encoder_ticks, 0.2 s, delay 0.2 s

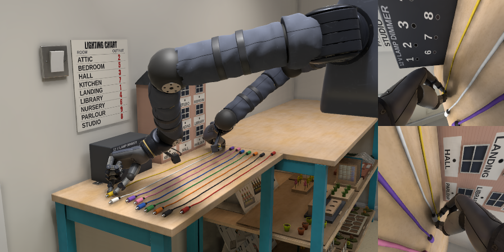R joints 74 22 -117 77 25 -85 64, 614 -255 793, 1 -77 -64, 100 2 0, 1, tips 15 35 124, 16 57 125, 7 44 66, -10 42 59, -21 41 53. L joints 79 29 -122 81 28 -78 69, 609 318 795, -3 72 -70, -100 -5 0, 0, tips 15 -36 124, 16 -57 126, 6 -44 65, -10 -42 58, -21 -41 53. Torso joints 703. Base. Camera -181 1057 1199, 57 -79 -21, -81 -58 -1
2888,2295,721,2920,2329,1086,2778,1,15,35,124,16,57,125,7,44,66,-10,42,59,-21,41,53,2941,2383,663,2965,2371,1158,2832,0,15,-36,124,16,-57,126,6,-44,65,-10,-42,58,-21,-41,53,703,0,0,2048

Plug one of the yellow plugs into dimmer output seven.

2888,2295,721,2919,2329,1087,2778,0,16,40,123,17,53,124,7,44,66,-10,41,59,-21,40,54,2941,2383,663,2964,2371,1158,2831,0,16,-43,122,17,-50,124,6,-44,65,-10,-42,58,-21,-41,52,703,0,0,2048
